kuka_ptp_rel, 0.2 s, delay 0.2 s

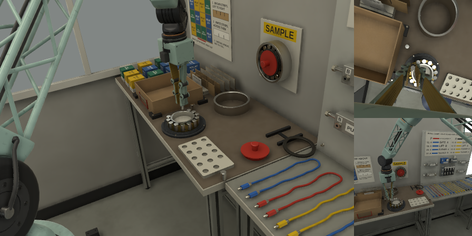R joints -47 48 93 0 39 37, 611 613 91, 0 0 -100, 17 -98 0, 16. Torso joints 153. Camera 197 -420 646, 30 81 -50, 91 -40 -11

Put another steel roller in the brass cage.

PTP_REL {A1 0.05, A2 0.40, A3 -0.07, A4 0.00, A5 -0.31, A6 -0.05}
GRIP(8.7)
